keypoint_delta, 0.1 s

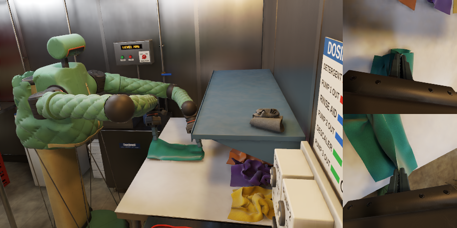R -137 657 1421, 8 90 -42, -35 -37 -86, 2. L 102 683 1352, 21 86 -46, -40 -35 -84, 3. Base. Camera 1646, -3 34 94, 100 8 0

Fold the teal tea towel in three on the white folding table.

R504515515496496490499499498 L503507511494496491498500498 B500500500
